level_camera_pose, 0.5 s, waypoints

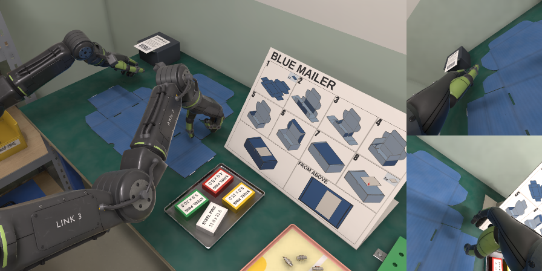R -6 644 703, -9 99 -6, 83 11 54, 51, tips 15 14 124, 24 80 126, 6 80 125, -10 40 66, -22 39 60. L -268 661 955, 4 100 5, -55 7 -83, 0, tips 64 -96 80, 23 -81 105, 5 -84 111, -13 -78 106, -32 -69 91. Base. Camera 1506, 0 69 73, 100 0 0
R498661426491599494583511554051t500500500i500500500m500500500r500500500l500500500 L433665489504600505445507417000t500500500i500500500m500500500r500500500l500500500 B500500500

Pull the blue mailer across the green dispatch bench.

R499663426491599494583511554042t500503500i500496500m500497500r500500499 L433667489504600506445507417000t500499499
